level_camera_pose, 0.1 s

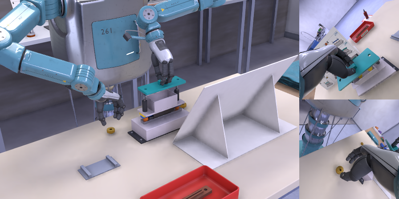R -161 655 1183, 0 100 0, 69 0 72, 44, tips 15 17 125, 24 76 125, 7 77 125. L 27 522 1208, 0 100 0, -57 0 82, 9, tips 15 -33 124, 23 -57 125, 6 -57 125. Base. Camera 713, -1 44 90, 100 3 0
R460664546500600500569500572044t500500500i500500500m500500500 L507630552500600500443500582009t500500500i500500500m500500500 B500500500

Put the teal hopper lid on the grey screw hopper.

Ri500501500 L506631551500600500444500583000t501486495i499508497m499508496
